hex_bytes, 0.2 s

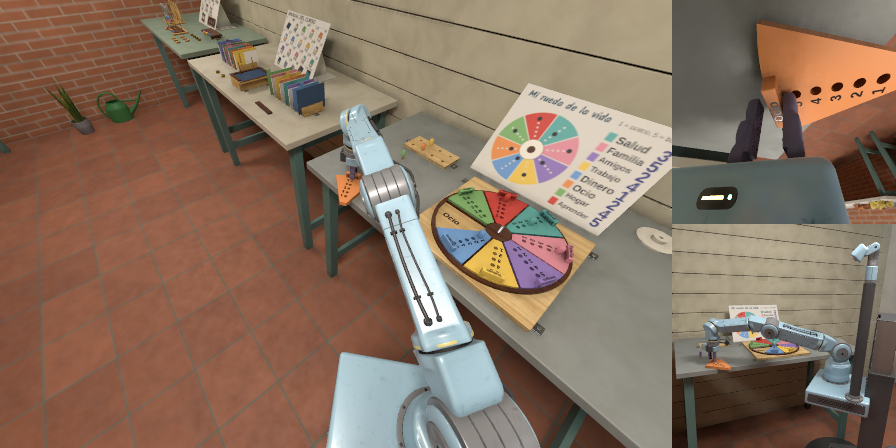R 59 568 711, 0 100 -1, -30 -1 -95, 23. Base. Camera 1448, 0 76 65, 100 0 0

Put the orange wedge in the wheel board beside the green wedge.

80080180081A7F87FFFFF800800800
